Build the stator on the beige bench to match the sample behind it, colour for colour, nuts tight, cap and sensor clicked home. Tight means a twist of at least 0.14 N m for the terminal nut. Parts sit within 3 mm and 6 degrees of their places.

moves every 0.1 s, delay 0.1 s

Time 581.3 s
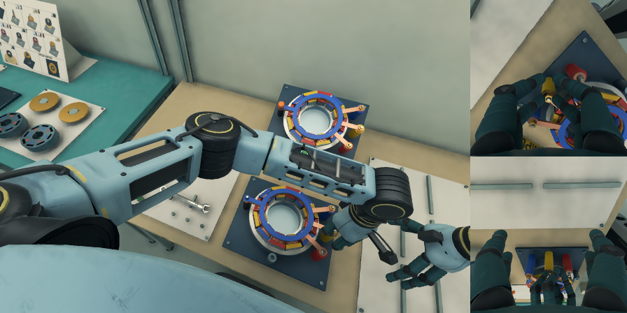C556 R598635276476597511462501408112t519434632i519566631m481566631r481434631e626552201 L567639285503600492404501472008t519513631i519488631m481487632r481513631e492574308

L494499499500527500500m500505498
L494499500500527500500
L494499501500527500500r500492497
L495499501500527500500m500503499
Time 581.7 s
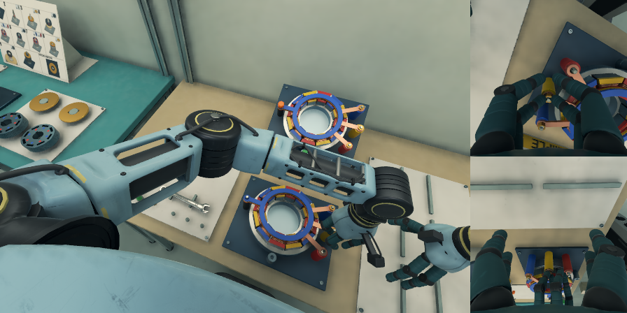C556 R598635276476597511462501408112t519434632i519566631m481566631r481434631e626552202 L566639285501600492400500498008t519513631i519488631m481489631r481511631e492574308

L495500500500527500500r500495498e503494500
L495501500500527500500m500502499
L495501500500526500500r500498499
L495501500500526500500m500501499r500499500
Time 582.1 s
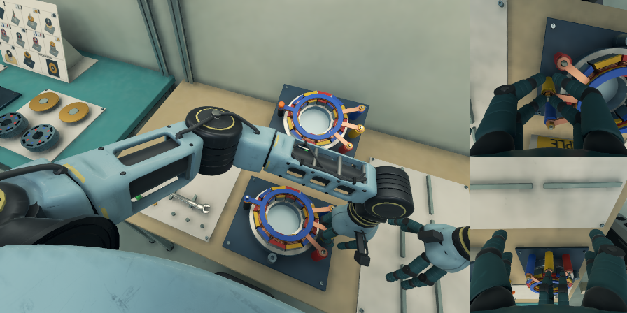C556 R598635276476597511462501408112t519434632i519566631m481566631r481434631e626552201 L565639285498600492405501530008t519513631i519488631m481490630r481508629e492572309

L495501501500527500500r500501501
L495500502500527500500m500499500
L495500502500527500500r500503501
L496500502500527500500r500504502
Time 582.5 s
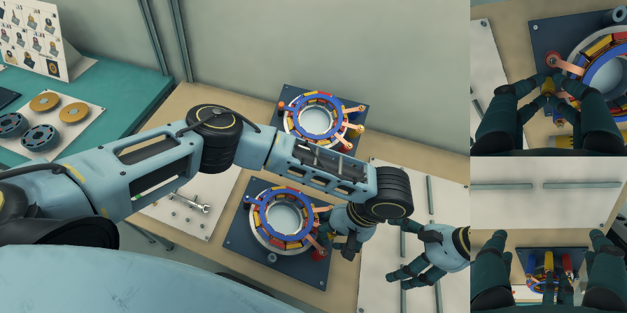C556 R598635276476597511462501408112t519434632i519566631m481566631r481434631e626552202 L563639285496600493415501553008t519513631i519488631m481490630r481507629e492571309

L496501502500527500500m500498501r500505502
L496501502500527500500r500505502
L495501502500527500500
L496500502500527500500r500503501e502494500
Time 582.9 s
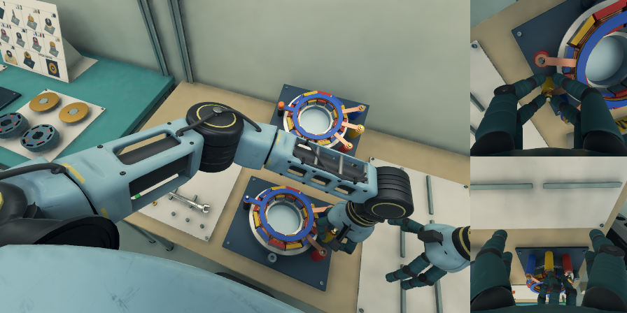C556 R598635276476597511462501408112t519434632i519566631m481566631r481434631e626552201 L562639286494600495437501577008t519513631i519488631m481488631r481512631e493571309

L496500502500527500500r500502501
L497500503500526500500
L497500503500526500500
L497500504500527500500r500499500
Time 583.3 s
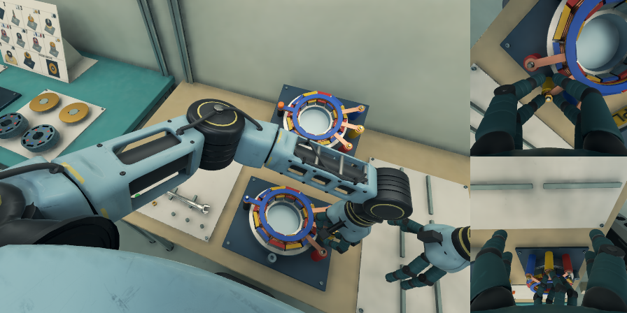C556 R598635276476597511462501408112t519434632i519566631m481566631r481434631e626552202 L561640287493600496458501591008t519513631i519488631m481488631r481514632e493569309

L497501504500527500500
L497501504500527500500r500498499
L498501504500527500500
L498501503500527500500r500498499
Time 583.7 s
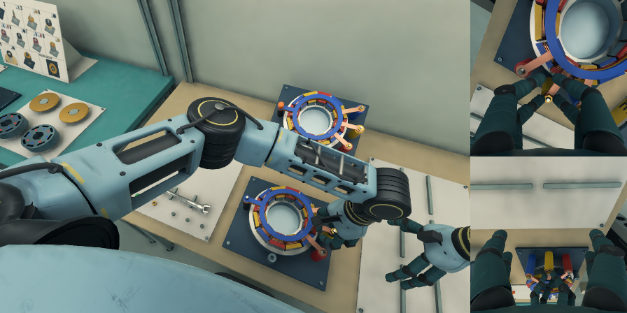C556 R598635276476597511462501408112t519434632i519566631m481566631r481434631e626552202 L561640289492600498490501599008t519513631i519488631m481487631r481514631e493569309

L499500503500527500500
L499499503500526500500m500501500
L500499503500526500500r500498499
L500499503500526500500m500502500e503494500
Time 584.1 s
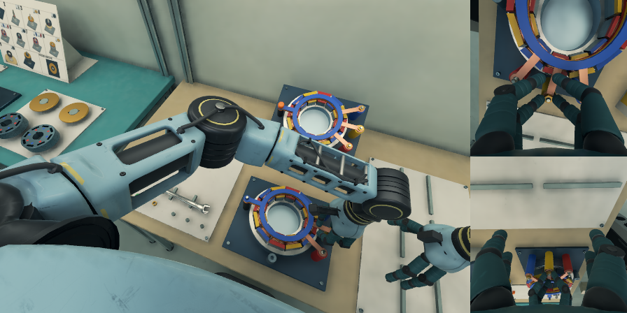C556 R598635276476597511462501408112t519434632i519566631m481566631r481434631e626552201 L561640290492600500519501598008t519513631i519488631m481487631r481513631e493568309

L500499503500527500500
L500499503500527500500
L501499503500527500500r500497499
L501500503500527500500
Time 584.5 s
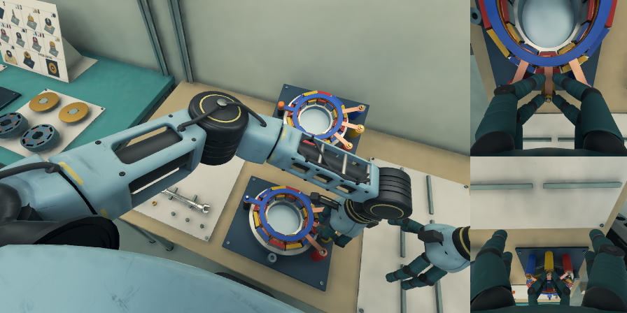C556 R598635276476597511462501408112t519434632i519566631m481566631r481434631e626552201 L561639291492600503546501589008t519513631i519488631m481487632r481513631e494566309

L501500503501527499500m500503499
L501500503501527499500
L501500503500527500500
L501499503500527500500r500497500
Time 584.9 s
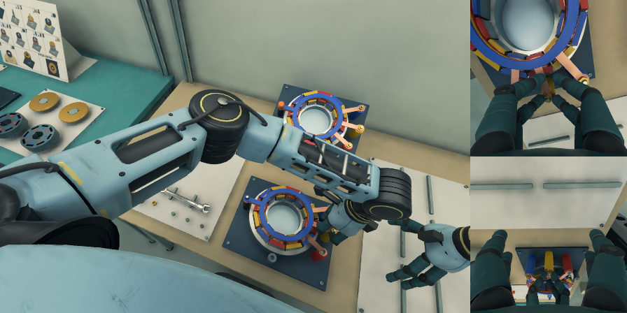C556 R598635276476597511462501408112t519434632i519566631m481566631r481434631e626552201 L562640292494600505570501572008t519513631i519488631m481487632r481513631e494565310

L502499502500527500500m500503498
L502498502500526500500m500504498r500496500
L501499502500522500500
L501499501500516500500e502495499
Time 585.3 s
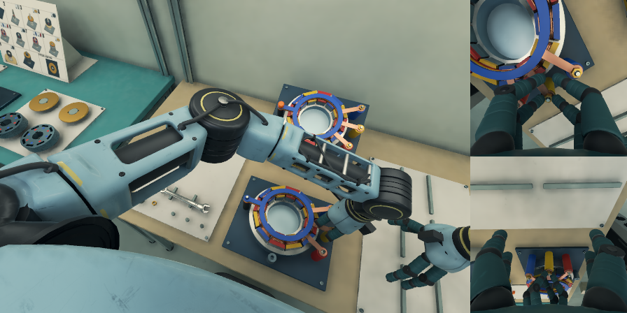C556 R598635276476597511462501408112t519434632i519566631m481566631r481434631e626552201 L563639293495600506587501550008t519513631i519488631m481487631r481512632e494565310

L500499500500510499500r500497498
hold
hold
Lm500505498
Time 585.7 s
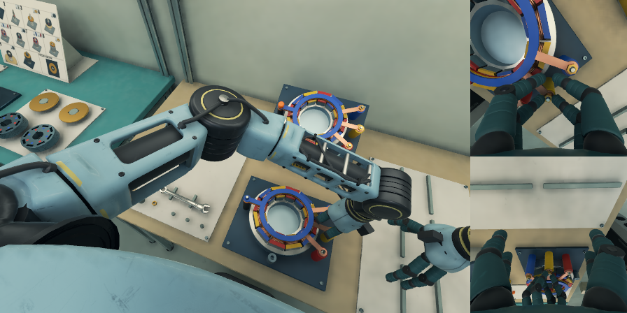C556 R598635276476597511462501408112t519434632i519566631m481566631r481434631e626552201 L563640294496600507591501542008t519513631i519488631m481487631r481512631e494564310

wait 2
L498496500500496500500t500506500i500494500m500498499r500503499
L497494499500492500500m500497499r500504499
L496491499500489500500m500496499r500505499
L496491498500488500500m500496500r500504500
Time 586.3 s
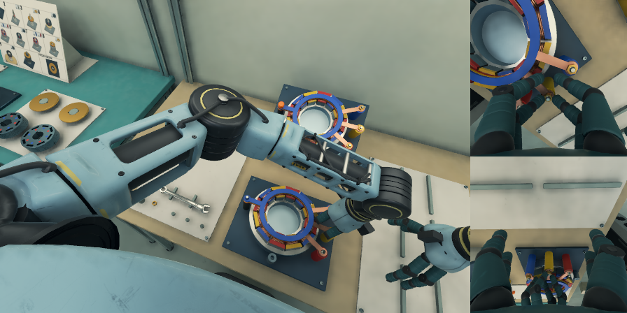C556 R598635276476597511462501408112t519434632i519566631m481566631r481434631e626552201 L563639294496600506589501546018t519517631i519484631m481486630r481515630e494563310

Lm500497501r500503501
Lr500501501
hold
L498499499500499500500
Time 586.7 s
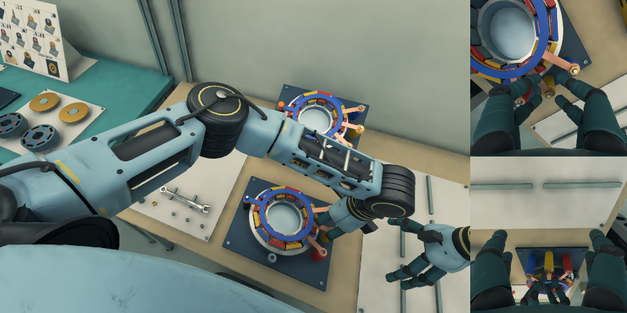C556 R598635276476597511462501408112t519434632i519566631m481566631r481434631e626552201 L563637293495600506585501553020t519518631i519482631m481482631r481518631e494563311

hold
hold
L498498499501497500500
L498496499501493500500
L497493498501488501500
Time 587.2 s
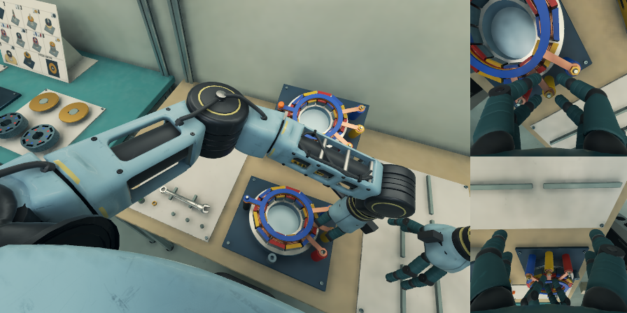C556 R598635276476597511462501408112t519434632i519566631m481566631r481434631e626552201 L562636293495600506583501555020t519518631i519482631m481482631r481518631e494563311

L496490498501482501500
L495487498501476502500
L494486497502472502500
L492485497502469503500
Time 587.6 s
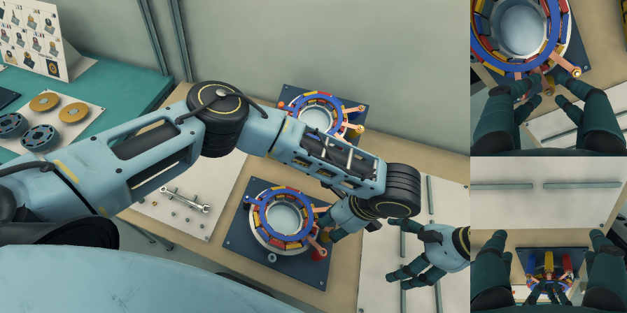C556 R598635276476597511462501408112t519434632i519566631m481566631r481434631e626552201 L562633293493600506571501570020t519518631i519482631m481482631r481518631e494562311

L491485496503467503500
L490486496503467504500e503494499
L489487496502466505500
L488488496502466506500
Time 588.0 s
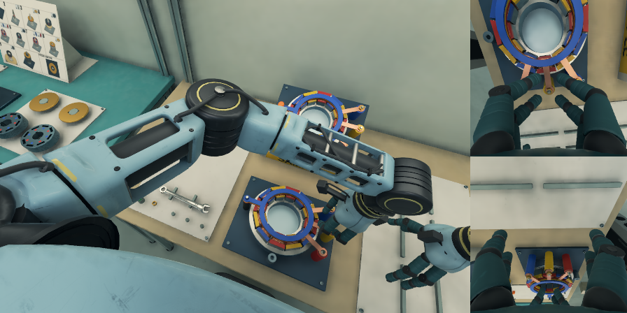C556 R598635276476597511462501408112t519434632i519566631m481566631r481434631e626553201 L559629292487599505543501591020t519518631i519482631m481482631r481518631e494560311

L485489497501466506500
L480489499501466507500
L474490500500466508500
L468490503500465509500
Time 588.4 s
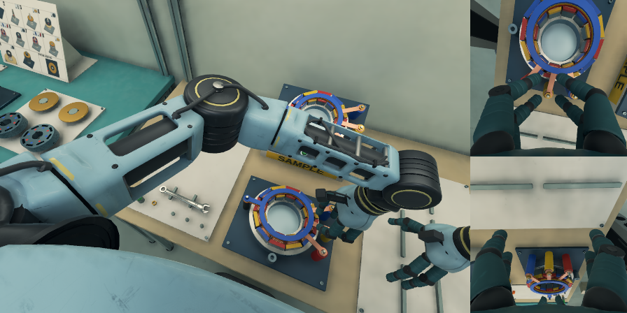C556 R598635276476597511462501408112t519434632i519566631m481566631r481434631e625552201 L554625291480598501507501600020t519518631i519482631m481482631r481518631e493560312

L462490504499465510500
L457491505498465510500e471502519
L453492506496465511500e465502521
L449493507495465511500
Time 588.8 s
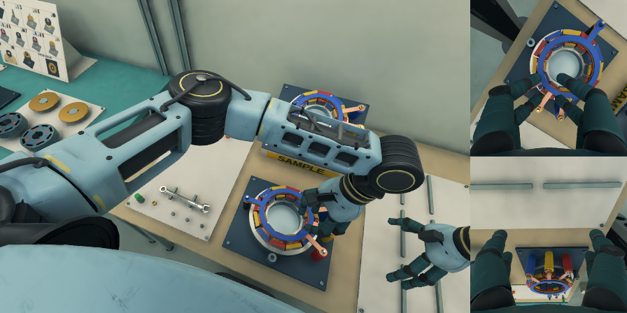C556 R598635276476597511462501408112t519434632i519566631m481566631r481434631e626552201 L543623292472596490469501595020t519518631i519482631m481482631r481518631e484561318

L447494508494465511500
L446493510492465511500
L444493511491465510500
L443493512490465510500
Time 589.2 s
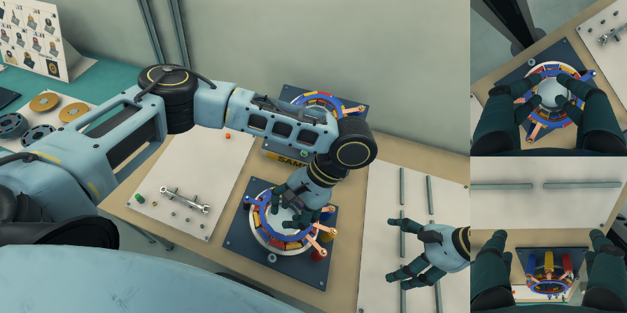C556 R598635276476597511462501408112t519434632i519566631m481566631r481434631e626552201 L528621294469591473436501577020t519518631i519482631m481482631r481518631e468563325

L443494512490465509500
L444495512489465508500e429502504
L445495511488466507500
L445497511487466506500
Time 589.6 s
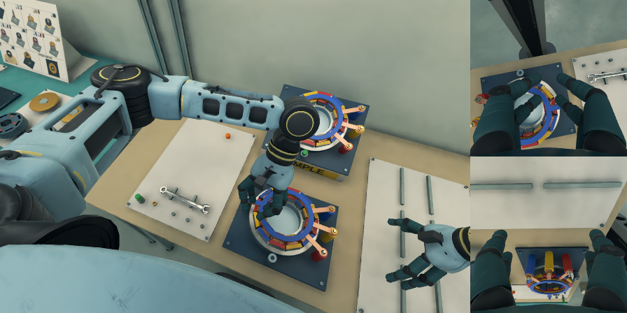C556 R598635276476597511462501408112t519434632i519566631m481566631r481434631e626552201 L511619297475585453412501548020t519518631i519482631m481482631r481518631e446565327

L446499512487466505500
L445502512486466503500
L442505513486465502500
L439507515485465501500
